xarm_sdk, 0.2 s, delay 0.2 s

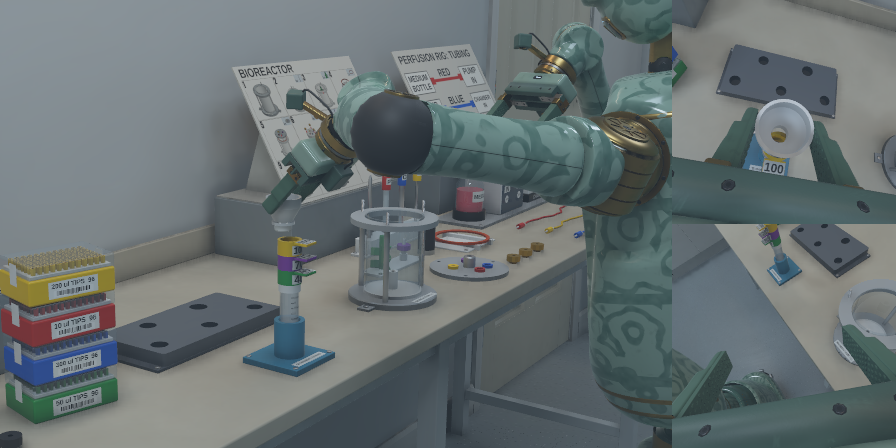R 377 -125 315, 27 71 -65, 92 -40 -5, 110. L 550 271 245, 69 -2 -72, -2 -100 0, 51. Base. Camera -327 1519 566, 52 -82 -23, -84 -54 2
right.set_servo_cartesian([376.6, -124.9, 315.4, -175.7, -49.0, 63.2])
right.set_gripper_position(850)
left.set_servo_cartesian([550.0, 270.5, 245.1, 179.8, -43.8, -1.1])
left.set_gripper_position(395)
base.move(0.0, 0.0, 0.0)

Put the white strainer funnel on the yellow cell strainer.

right.set_servo_cartesian([376.7, -124.8, 315.4, -175.8, -49.0, 63.2])
left.set_servo_cartesian([539.2, 268.1, 245.1, 179.8, -43.6, -1.1])
left.set_gripper_position(318)
base.move(0.0, -0.1, 0.0)
